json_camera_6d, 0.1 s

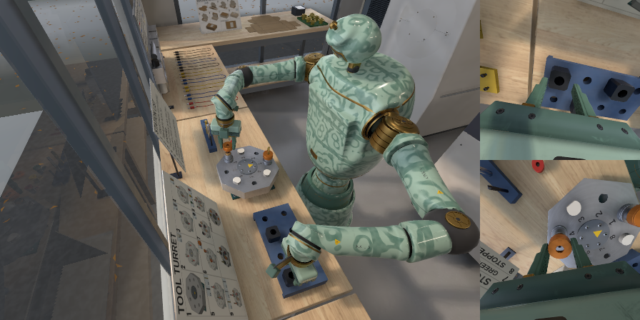R -50 -59 969, 3 69 72, 98 11 -14, 41. L 155 324 678, 2 69 72, -28 -69 67, 48. Base. Camera 1621, -3 -69 -73
{"right": {"position": [-0.050, -0.059, 0.969], "rotation": [0.172, -0.716, 0.676, 0.985, 0.106, -0.138], "gripper": 0.041}, "left": {"position": [0.155, 0.324, 0.678], "rotation": [-0.959, 0.220, -0.178, -0.282, -0.691, 0.666], "gripper": 0.048}, "base": [0.000, 0.000, 0.000]}

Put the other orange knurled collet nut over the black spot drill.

{"right": {"position": [-0.051, -0.056, 0.971], "rotation": [0.174, -0.716, 0.676, 0.984, 0.108, -0.139], "gripper": 0.031}, "left": {"position": [0.155, 0.324, 0.678], "rotation": [-0.959, 0.220, -0.177, -0.282, -0.691, 0.666], "gripper": 0.048}, "base": [0.000, 0.000, 0.000]}
